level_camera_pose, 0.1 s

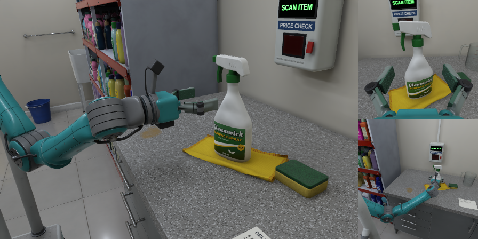R 49 204 632, 90 1 44, 44 1 -90, 96. Camera 1298, -2 38 93, 100 6 0
R512551408590501544544501410096

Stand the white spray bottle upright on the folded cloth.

R511551407590500544544501410096
